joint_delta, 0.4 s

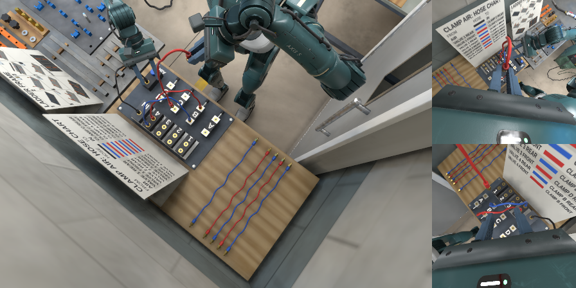R joints 86 47 -73 116 87 -66 9, 462 -68 309, 31 54 -79, 87 -50 0, 43. L joints 131 43 -76 95 119 -89 15, 409 114 592, 39 -47 -79, -77 -64 0, 12. Torso joints 487. Base. Camera 640 366 1208, -15 -12 -98, -62 79 0

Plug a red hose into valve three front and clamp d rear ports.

L500500500500500500500488 B500500500
